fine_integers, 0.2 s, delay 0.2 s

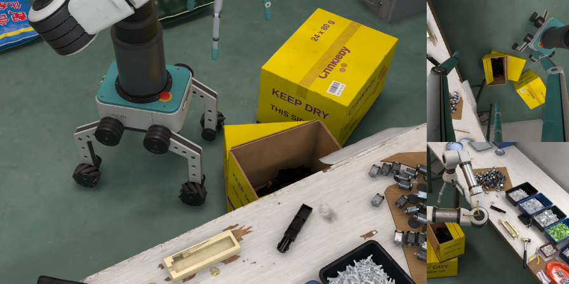R 353 -389 994, 0 0 -100, 0 100 0, 175, tips 0 -96 200, 83 48 200, -83 48 200. Base. Camera 522 -1293 1700, -14 63 -76, 98 21 0
35318,-38885,99363,6,-31398,-21,17490,0,-9618,19958,8320,4794,19963,-8319,4797,19963,0,0,0

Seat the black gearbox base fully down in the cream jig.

35331,-38861,99372,2,-31417,-4,17490,0,-9617,19958,8319,4794,19963,-8318,4796,19963,-1395,-4243,1764
